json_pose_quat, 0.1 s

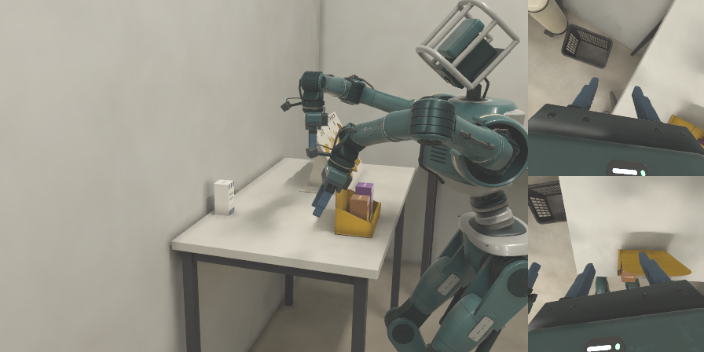R 465 -114 275, 0 0 -100, -3 -100 0, 78. L 468 161 183, 43 -1 -90, -3 -100 0, 61. Base. Camera 577 1514 647, 2 -96 -27, -100 -2 -1
{"right": {"position": [0.465, -0.114, 0.275], "rotation": [0.000, -1.000, 0.017, 0.001], "gripper": 0.078}, "left": {"position": [0.468, 0.161, 0.183], "rotation": [0.004, 0.976, -0.015, 0.219], "gripper": 0.061}, "base": [0.000, 0.000, 0.000]}

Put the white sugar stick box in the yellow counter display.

{"right": {"position": [0.469, -0.118, 0.273], "rotation": [-0.008, -1.000, -0.009, 0.003]}}
